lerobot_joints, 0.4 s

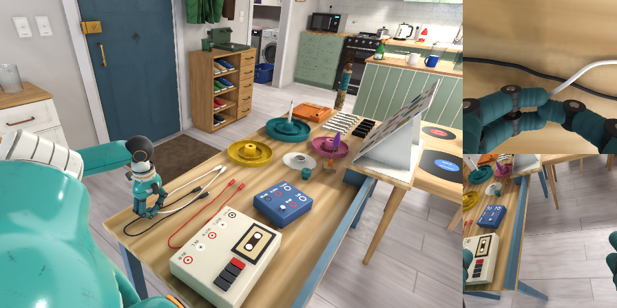R joints 69 76 -17 124 98 -70 124, 432 -138 433, 51 62 -59, 64 -74 -22, 126, tips 0 -75 146, 12 74 147, -12 74 147. L joints -38 43 39 129 59 -95 -145, 118 522 20, 4 3 -100, 76 64 5, 0, tips 0 7 131, 12 -2 131, -12 -1 131. Torso joints 482. Base. Camera 180 -108 607, 24 82 -52, 97 -25 4
{"right_j1.pos": 69.2, "right_j2.pos": 76.4, "right_j3.pos": -17.4, "right_j4.pos": 124.4, "right_j5.pos": 97.6, "right_j6.pos": -69.7, "right_j7.pos": 124.1, "right_grip.pos": 100, "right_thumb_x.pos": 0.0, "right_thumb_y.pos": -74.9, "right_thumb_z.pos": 145.6, "right_index_x.pos": 11.5, "right_index_y.pos": 73.6, "right_index_z.pos": 146.7, "right_middle_x.pos": -11.5, "right_middle_y.pos": 73.6, "right_middle_z.pos": 146.7, "left_j1.pos": -38.1, "left_j2.pos": 43.4, "left_j3.pos": 38.7, "left_j4.pos": 128.5, "left_j5.pos": 59.2, "left_j6.pos": -95.1, "left_j7.pos": -145.0, "left_grip.pos": 0, "left_thumb_x.pos": 0.0, "left_thumb_y.pos": 6.7, "left_thumb_z.pos": 130.9, "left_index_x.pos": 11.5, "left_index_y.pos": -1.6, "left_index_z.pos": 131.2, "left_middle_x.pos": -11.5, "left_middle_y.pos": -1.3, "left_middle_z.pos": 130.8, "t1.pos": 481.8, "forward.pos": 0.0, "left.pos": 0.0, "turn_left.pos": 0.0}

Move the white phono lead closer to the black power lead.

{"right_j1.pos": 69.2, "right_j2.pos": 76.4, "right_j3.pos": -17.5, "right_j4.pos": 124.4, "right_j5.pos": 97.6, "right_j6.pos": -69.7, "right_j7.pos": 124.1, "right_grip.pos": 100, "right_thumb_x.pos": 0.0, "right_thumb_y.pos": -74.9, "right_thumb_z.pos": 145.6, "right_index_x.pos": 11.5, "right_index_y.pos": 73.6, "right_index_z.pos": 146.8, "right_middle_x.pos": -11.5, "right_middle_y.pos": 73.6, "right_middle_z.pos": 146.8, "left_j1.pos": -38.2, "left_j2.pos": 43.3, "left_j3.pos": 38.6, "left_j4.pos": 128.5, "left_j5.pos": 59.1, "left_j6.pos": -94.9, "left_j7.pos": -145.1, "left_grip.pos": 0, "left_thumb_x.pos": 0.0, "left_thumb_y.pos": -10.0, "left_thumb_z.pos": 117.6, "left_index_x.pos": 11.5, "left_index_y.pos": 10.4, "left_index_z.pos": 121.9, "left_middle_x.pos": -11.5, "left_middle_y.pos": 11.6, "left_middle_z.pos": 122.4, "t1.pos": 481.9, "forward.pos": -0.1, "left.pos": -0.1, "turn_left.pos": 0.0}
